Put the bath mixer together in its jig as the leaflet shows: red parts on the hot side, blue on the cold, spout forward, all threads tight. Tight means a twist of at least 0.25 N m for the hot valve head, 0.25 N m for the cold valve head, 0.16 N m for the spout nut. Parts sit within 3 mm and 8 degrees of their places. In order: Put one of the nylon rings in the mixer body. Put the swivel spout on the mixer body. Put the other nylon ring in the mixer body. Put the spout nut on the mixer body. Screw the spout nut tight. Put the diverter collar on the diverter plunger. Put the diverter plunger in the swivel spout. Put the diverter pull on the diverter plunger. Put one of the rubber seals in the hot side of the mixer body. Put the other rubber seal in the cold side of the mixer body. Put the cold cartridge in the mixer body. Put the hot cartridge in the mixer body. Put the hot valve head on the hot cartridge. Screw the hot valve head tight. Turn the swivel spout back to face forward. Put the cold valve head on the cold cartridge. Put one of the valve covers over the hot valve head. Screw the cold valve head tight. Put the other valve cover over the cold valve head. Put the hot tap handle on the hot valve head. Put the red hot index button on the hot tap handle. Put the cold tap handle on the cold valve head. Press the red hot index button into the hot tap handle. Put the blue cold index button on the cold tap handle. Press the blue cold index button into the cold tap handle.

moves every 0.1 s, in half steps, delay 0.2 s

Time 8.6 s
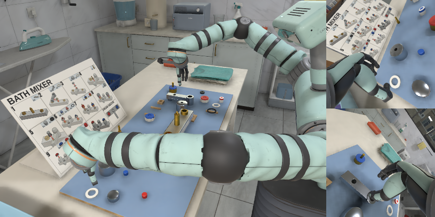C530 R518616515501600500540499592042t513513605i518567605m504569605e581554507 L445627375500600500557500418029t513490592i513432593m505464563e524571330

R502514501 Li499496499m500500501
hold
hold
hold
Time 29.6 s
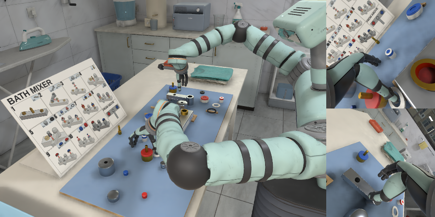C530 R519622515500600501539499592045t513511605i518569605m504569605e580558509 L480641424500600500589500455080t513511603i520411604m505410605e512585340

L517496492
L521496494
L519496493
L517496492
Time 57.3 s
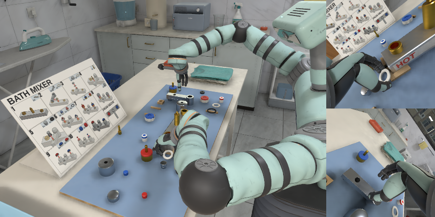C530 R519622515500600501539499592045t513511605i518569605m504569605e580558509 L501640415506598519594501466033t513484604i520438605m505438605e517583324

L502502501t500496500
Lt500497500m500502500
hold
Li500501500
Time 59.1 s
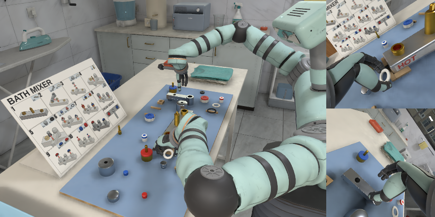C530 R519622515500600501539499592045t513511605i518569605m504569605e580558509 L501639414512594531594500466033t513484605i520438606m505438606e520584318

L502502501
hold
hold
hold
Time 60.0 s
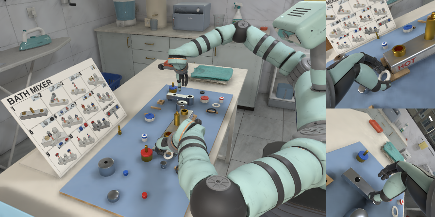C530 R519622515500600501539499592045t513511605i518569605m504569605e580558509 L501639414515592537594499466027t513481604i519443604m505439605e521585316

Lt500503500i500497500m500500499
Lt500503500i500496500m500499499
Lt500503500i500495501m500498500
Lt501503500i500495501m500497501
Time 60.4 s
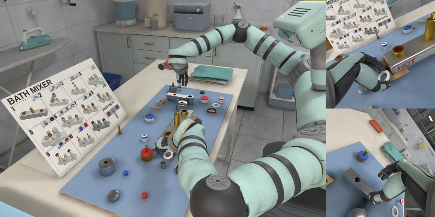C530 R519622515500600501539499592045t513511605i518569605m504569605e580558509 L501639415515592537594499466029t512483604i520443604m505439604e521585317

Lt501506500i500493500m501493501
Lt500508500i500491500m501491500
Li500492500m500493500
Lt500504500
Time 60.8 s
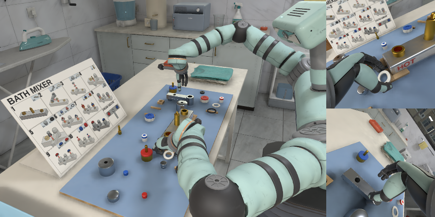C530 R519622515500600501539499592045t513511605i518569605m504569605e580558509 L501639415515592537594499465041t513488604i520435605m505434605e521585317

hold
hold
L502496501498500501500
L504490501488502505500
L504484501478504510500e487480530
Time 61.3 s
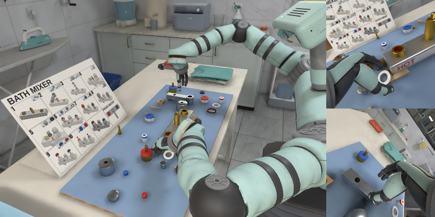C530 R519622515500600501539499592045t513511605i518569605m504569605e580558509 L501639415515592537594499465052t513493604i520429605m505428605e521585317

L505480504476504512500
L505480506474504511500
L503482503473504513500
L501482502476504512500
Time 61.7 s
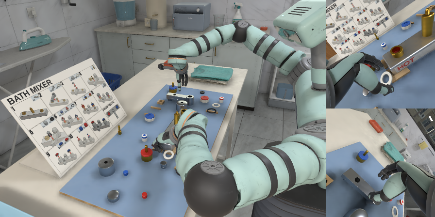C530 R519622515500600501539499592045t513511605i518569605m504569605e580558509 L502636415508598519593499463052t513493604i520429605m505428605e518580323

L503488503484504506500
L504494501
L502496499499500502500
hold
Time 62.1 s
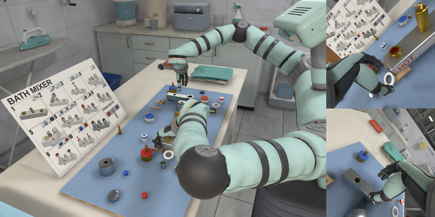C530 R518622515500600501539499592045t513511605i518569605m504569605e580558509 L502634415504600507592500461052t513493604i520429605m505428605e516578328

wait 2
Lt500502501i500497501m500504499
Lt500507501i498491501m499518492
Lt500513500i495487500m499529477
Lt500514498i495487498m500528464
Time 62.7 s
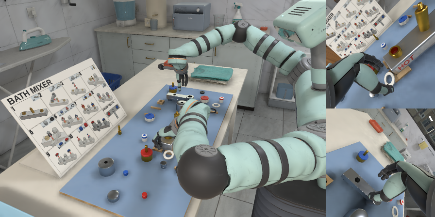C530 R519622515500600501539499592045t513511605i518569605m504569605e580558509 L502634415503600507592500461052t513493605i520427606m505429605e516578328

Lt500510498i495492498m500516471
Li498496499m501505482
Li498499499m501502494
Lm500500496
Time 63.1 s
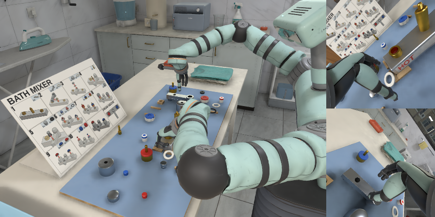C530 R519622515500600501539499592045t513511605i518569605m504569605e580558509 L502634415503600507592500461059t513509604i514412604m505463568e516578328

hold
Lm500500498
hold
hold
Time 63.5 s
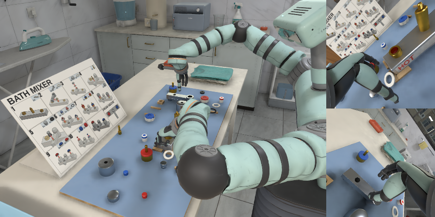C530 R519622515500600501539499592045t513511605i518569605m504569605e580558509 L502634415503600507592500461060t513510603i512411603m505463562e516578328

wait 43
L502500501t500497501i500506502
L502504501t500493501i500509502
L502504499t500489501i500510501
L502502499501500502500t500487500i500509500
L502502499t500489500i500510500
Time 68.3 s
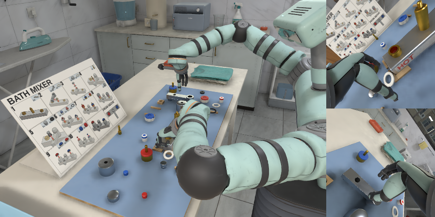C530 R519622515500600501539499592045t513511605i518569605m504569605e580558509 L502635415503600507592500461049t513503605i513420605m505463562e516578328

L502504499t500490500i500506500
L502508499t500494500i500506500
L502510499t500496500i500504500
L502510501t501488499i501513499m500500498
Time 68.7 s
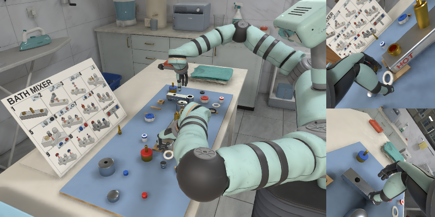C530 R519622515500600501539499592045t513511605i518569605m504569605e580558509 L502637415502600508592501461033t513491605i513429605m505463562e516579328

L502510501t501500500i500502500m500500501
L502508501t500502500i500498500m500500501
L502504501
hold
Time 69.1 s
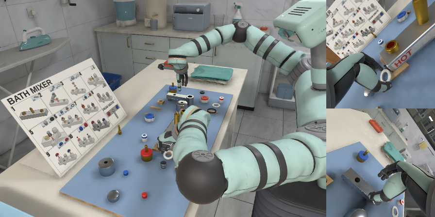C530 R519622515500600501539499592045t513511605i518569605m504569605e580558509 L502640415502600508592501461023t513486604i513436605m505464562e516581328

L504498499
Lt500501500
L502498501
hold
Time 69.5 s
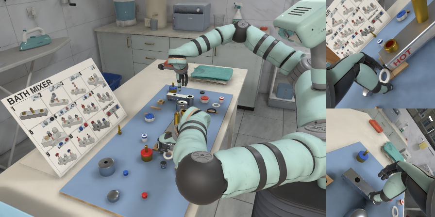C530 R519622515500600501539499592045t513511605i518569605m504569605e580558509 L502640415502600508592501461028t513489605i513432605m505463563e516581328

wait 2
Lt500499500i500501500
L502498499499500498500t500498500i500502500
L502498499499500496500t500497500i500503500m500500499
L502498499499500496500t500498500i500501500m500500499
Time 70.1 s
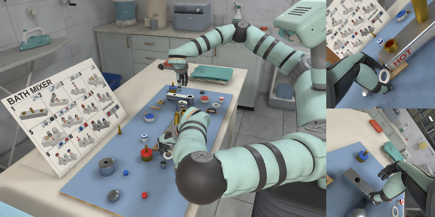C530 R519622515500600501539499592045t513511605i518569605m504569605e580558509 L502640415502600508592501461028t513489605i513433605m505463563e516581328

Lt500497500i500503500
Lt499500500i500500501m500500501
Lt500498500i500502500m500500501
Lt500495500i500505500
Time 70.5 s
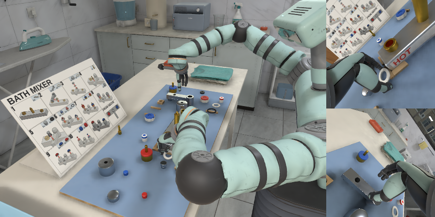C530 R519622515500600501539499592045t513511605i518569605m504569605e580558509 L502640415505600507592498461024t513486605i513435606m505464562e516581328

Li500506500
Lt500495500
Lt500498499i500503499m500500499
Lm500500498
hold
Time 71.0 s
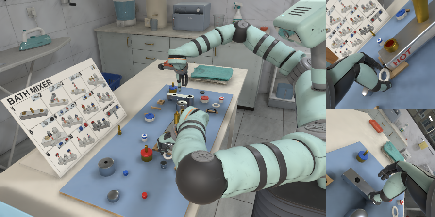C530 R519622515500600501539499592045t513511605i518569605m504569605e580558509 L502640415505600507592499461021t513484604i513436606m505463562e516581328

Lt500498500m500500498
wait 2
L502492501
L502488499
L502486499
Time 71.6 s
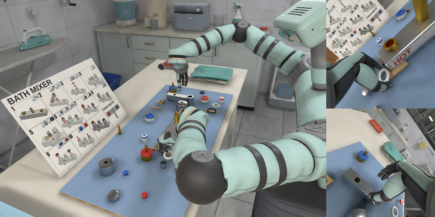C530 R519622515500600501539499592045t513511605i518569605m504569605e580558509 L502641415505600507592498461022t513484604i513436605m505463560e516581328

L502486501
L502488501
hold
hold
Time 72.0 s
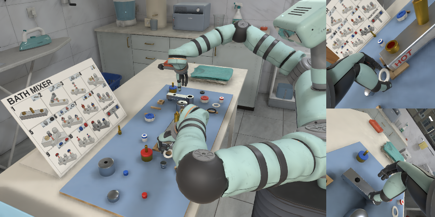C530 R519622515500600501539499592045t513511605i518569605m504569605e580558509 L502638415505600507592498461022t513484604i513436605m505463560e516580328

hold
L502476501
L501456502
L506452508
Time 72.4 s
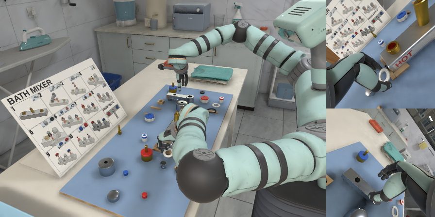C530 R519622515500600501539499592045t513511605i518569605m504569605e580558509 L502637415505600507592498461021t513484604i513436605m505463560e516580328

L508452517498500501500
L511456534493504504500
L514462552487506509500
L518466566483508509500
